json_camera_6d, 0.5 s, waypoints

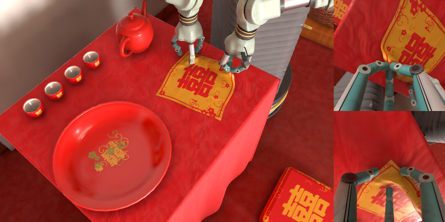R 82 -210 1101, 8 59 80, 93 25 -28, 55, tips 0 -36 146, 31 18 147, -30 18 146. L 213 -144 1006, -11 57 82, -85 37 -37, 1, tips 0 9 143, 7 -3 142, -7 -4 142. Camera 831, -7 -55 -83
{"right": {"position": [0.082, -0.210, 1.101], "rotation": [0.367, -0.766, 0.528, 0.927, 0.253, -0.276], "gripper": 0.055, "thumb": [0.000, -0.036, 0.146], "index": [0.031, 0.018, 0.147], "middle": [-0.030, 0.018, 0.146]}, "left": {"position": [0.213, -0.144, 1.006], "rotation": [0.511, 0.735, -0.445, -0.853, 0.371, -0.368], "gripper": 0.001, "thumb": [0.000, 0.009, 0.143], "index": [0.007, -0.003, 0.142], "middle": [-0.007, -0.004, 0.142]}}

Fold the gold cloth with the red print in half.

{"right": {"position": [0.083, -0.206, 1.107], "rotation": [0.367, -0.766, 0.528, 0.927, 0.253, -0.277], "gripper": 0.054, "thumb": [0.000, -0.036, 0.146], "index": [0.031, 0.018, 0.147], "middle": [-0.031, 0.018, 0.147]}, "left": {"position": [0.213, -0.144, 1.005], "rotation": [0.512, 0.735, -0.444, -0.853, 0.371, -0.368], "gripper": 0.021, "thumb": [0.000, -0.011, 0.129], "index": [-0.019, 0.011, 0.120], "middle": [0.020, 0.011, 0.119]}}
